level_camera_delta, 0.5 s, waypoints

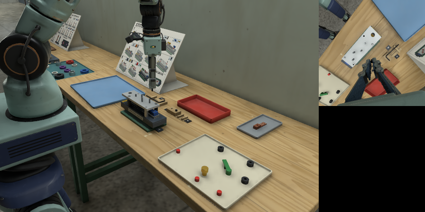R -24 386 980, 1 100 0, -12 0 99, 8. Base. Camera 522, 0 45 90, 100 -1 0

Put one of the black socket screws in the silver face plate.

R413502486499461501492 B500500500
